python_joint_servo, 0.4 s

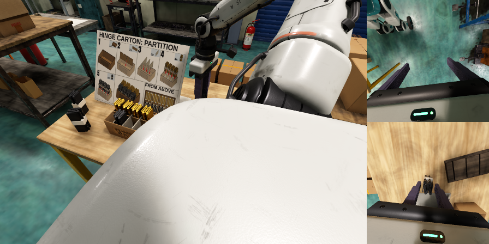R joints 21 127 -61 105 -59 53 170, 216 -607 90, 0 0 -100, 20 98 0, 47. L joints -6 123 21 89 123 -102 10, 376 462 346, 0 0 -100, 0 100 0, 128. Torso joints 384. Base. Head -70 46. Camera 98 -76 504, 24 -65 -72, -94 -34 0
right.servo_j([0.372, 2.216, -1.066, 1.837, -1.024, 0.922, 2.966])
right.gripper.move(0.047)
left.servo_j([-0.103, 2.139, 0.369, 1.549, 2.147, -1.788, 0.181])
left.gripper.move(0.128)
torso.move(0.384)
base.move(0.000, 0.000, 0.000)
head.move(-1.219, 0.802)

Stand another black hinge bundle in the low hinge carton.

right.servo_j([0.371, 2.214, -1.065, 1.832, -1.023, 0.923, 2.963])
right.gripper.move(0.007)
